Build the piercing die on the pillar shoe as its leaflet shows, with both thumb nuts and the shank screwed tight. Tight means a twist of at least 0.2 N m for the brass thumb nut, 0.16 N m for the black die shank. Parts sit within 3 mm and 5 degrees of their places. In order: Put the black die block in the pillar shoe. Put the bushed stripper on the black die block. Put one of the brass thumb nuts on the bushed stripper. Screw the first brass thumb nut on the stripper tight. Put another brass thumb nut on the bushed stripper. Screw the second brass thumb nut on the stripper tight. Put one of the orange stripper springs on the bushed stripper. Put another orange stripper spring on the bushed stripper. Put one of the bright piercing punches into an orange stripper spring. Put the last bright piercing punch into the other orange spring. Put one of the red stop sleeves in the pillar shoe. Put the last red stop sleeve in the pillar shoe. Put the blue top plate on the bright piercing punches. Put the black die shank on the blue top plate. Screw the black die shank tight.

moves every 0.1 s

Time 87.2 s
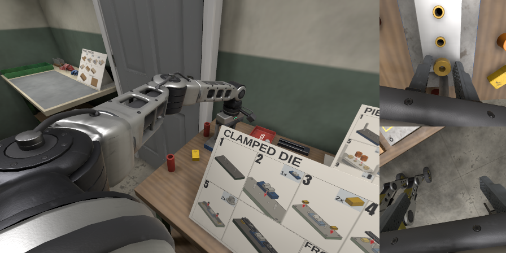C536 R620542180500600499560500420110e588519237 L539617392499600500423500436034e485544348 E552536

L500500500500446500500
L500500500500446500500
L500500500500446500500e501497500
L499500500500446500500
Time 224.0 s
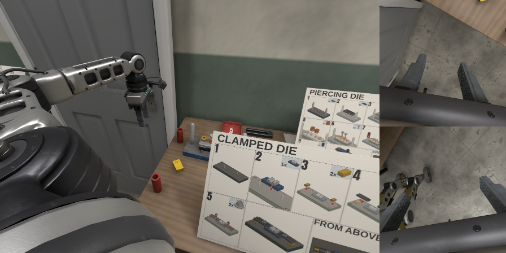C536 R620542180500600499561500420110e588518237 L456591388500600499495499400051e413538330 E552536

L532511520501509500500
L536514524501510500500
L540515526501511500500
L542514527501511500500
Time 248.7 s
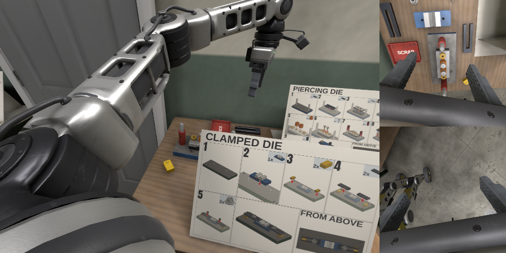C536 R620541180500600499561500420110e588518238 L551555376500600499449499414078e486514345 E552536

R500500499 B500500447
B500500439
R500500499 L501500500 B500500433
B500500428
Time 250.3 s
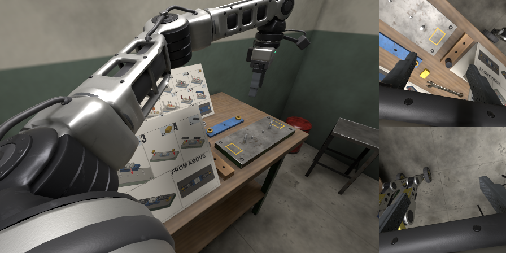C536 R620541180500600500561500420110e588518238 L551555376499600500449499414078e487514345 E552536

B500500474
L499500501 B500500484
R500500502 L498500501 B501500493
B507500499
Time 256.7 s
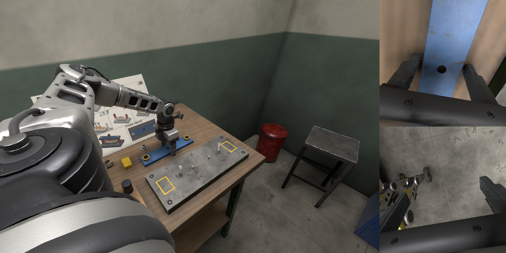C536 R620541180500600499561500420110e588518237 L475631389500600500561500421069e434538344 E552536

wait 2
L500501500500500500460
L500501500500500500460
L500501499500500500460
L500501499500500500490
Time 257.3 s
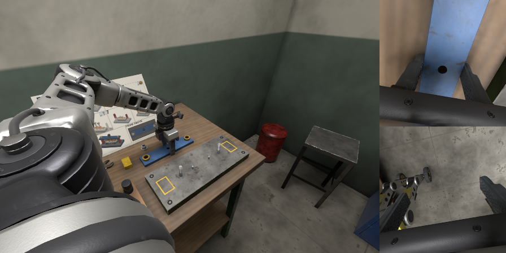C536 R620541180500600499561500420110e588518236 L475631389500600500561500421056e434538344 E552536

L500501499500500500490
L500501499500500500490
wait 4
L500496499
L500489499
L500476499
L502463500500502500500
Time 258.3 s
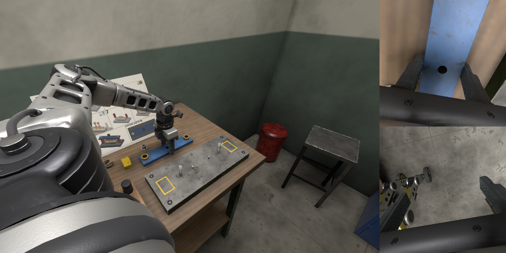C536 R620541180500600499561499420110e588518236 L475628388499600499561500421056e431537343 E552536

L502451500500506499500
L501449500500511499500
L502453500501515499500
L503458500501516500500
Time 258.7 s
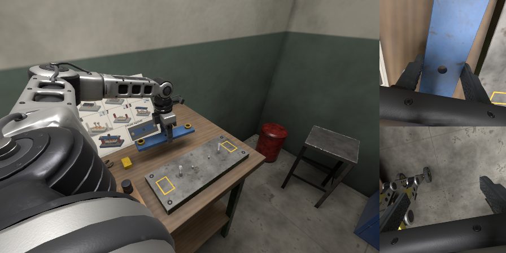C536 R620541180500600499561499420110e588518236 L475610388500600499548500412056e425536339 E552536

L502459500501516500500
L501460500500516500500
L500465500500515500500
L501470500500512499500
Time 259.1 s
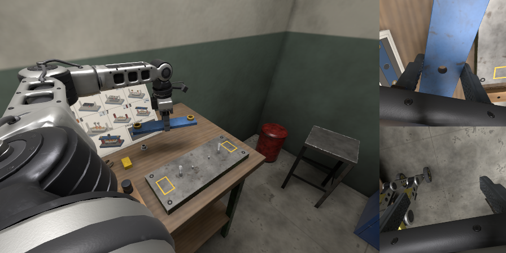C536 R620541180500600499560499420110e588518236 L475596388499600500525500403056e424535338 E552536

L500478500500508499500
L500485501500505500500
L500491500
hold
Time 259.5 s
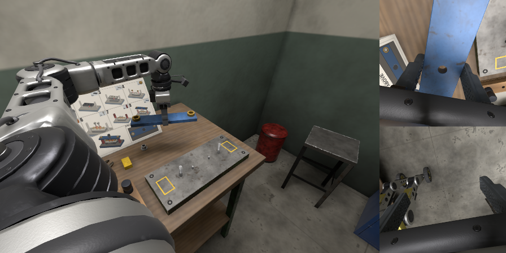C536 R620541180500600499561499420110e588518236 L475591389499600499517499401056e424535338 E552536

hold
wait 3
L500494498
hold
hold
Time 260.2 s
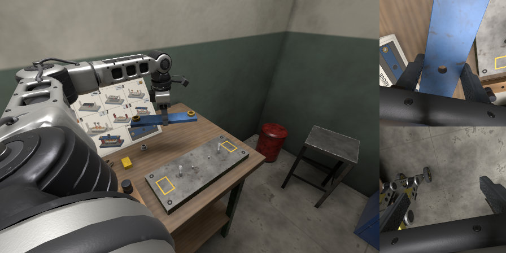C536 R620541180500600499561499420110e588518236 L475591388499600499517499401056e424535338 E552536

hold
hold
B500500505
B500500514
B500500524
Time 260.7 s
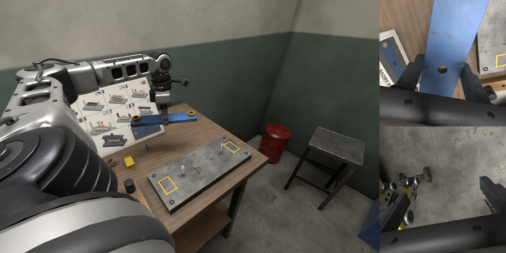C536 R620541180500600499561500420110e588518235 L475591388499600499517500401056e425535339 E552536

L499495499 B500500533
R500500500 L499494499 B500500543
L499494499 B500500551
B500500559
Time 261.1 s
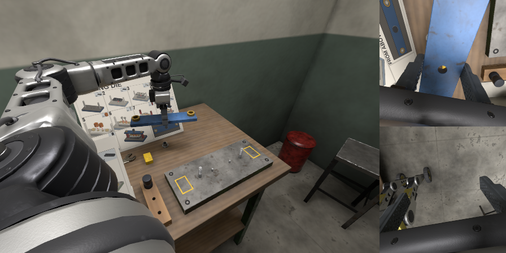C536 R620541180500600499561500420110e588518234 L475590388499600499517500401056e426535339 E552536

L499495499 B500500565
B500500571
R500500499 B500500575
B500500578
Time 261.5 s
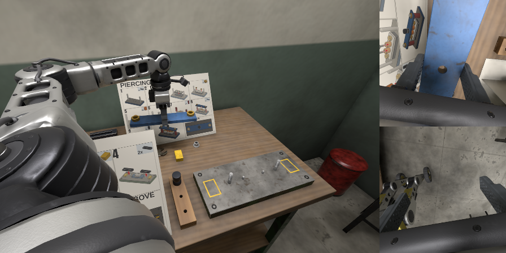C536 R620541181500600499561499420110e588518233 L474591388500600499517500401056e427535340 E552536

B500500580
L500494498 B500500582
B500500582
B500500580
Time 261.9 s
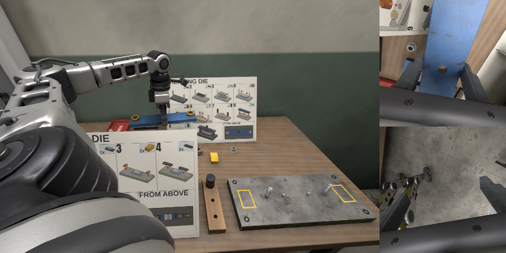C536 R620541181500600499561499420110e588518233 L474591388500600499517499401056e427535340 E552536

B500500577
B500500572
B500500567
B500500561
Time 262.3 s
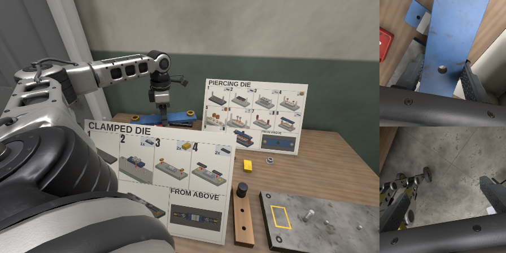C536 R620541181500600499561499420110e588518234 L474590388500600499517499401056e426535339 E552536

B500500555
L501495499 B500500546
R500501498 B500500537
L502494499 B500500528
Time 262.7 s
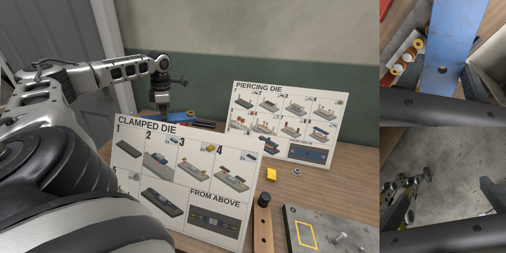C536 R620541180500600499560499420110e588518235 L475591388500600499517499401056e424535338 E552536

R501501497 B500500519
B500500509
R500500497 L502494499
hold
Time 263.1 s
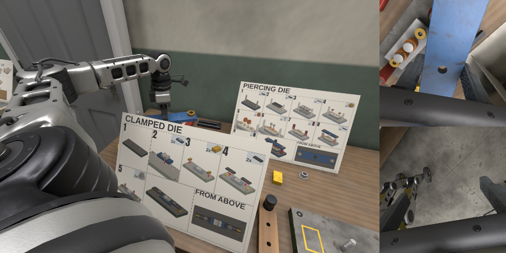C536 R620541180500600499561499420110e588518236 L475590388500600499517500401056e423535338 E552536

hold
hold
L496494498500502500500
L492493498500504500500
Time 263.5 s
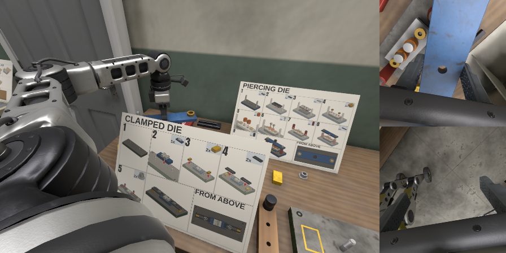C536 R620541180500600499561499420110e588518236 L474590388500600499515499401056e423535338 E552536

L483491497500508500500
L474491496500512500500
L467491495501515500500
L465491495501517500500
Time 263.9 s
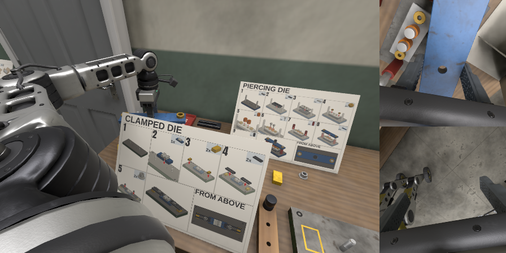C536 R620541180500600499561499420110e588518236 L462589387500600500495500400056e417537333 E552536

L465491495500518500500
L466493494500517501500
L468493494500515501500
L473492494500514500500
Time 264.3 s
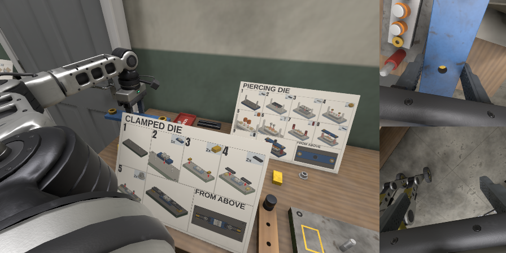C536 R620541180500600499561499420110e588518236 L448588385500600500470500405056e410539326 E552536

L482492496500510500500
L489493497500505500500e496506494
L496494499501502500500e498504497
Le500500500
